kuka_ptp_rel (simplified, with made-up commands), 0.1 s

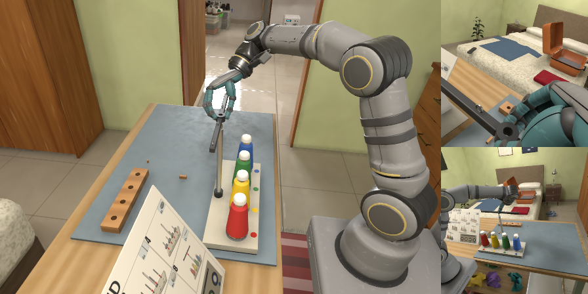R joints 40 22 -12 81 51 90 -61, 423 -199 303, -12 52 -85, 97 24 1, 16, tips 13 25 104, 18 55 105, 4 54 105. Torso joints 531. Base. Camera 352 420 662, 9 -80 -59, -99 -13 3

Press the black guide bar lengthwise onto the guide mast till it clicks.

PTP_REL {A1 -0.02, A2 0.10, A3 0.04, A4 0.38, A5 0.03, A6 -0.35, A7 -0.33}
GRIP(1.9)
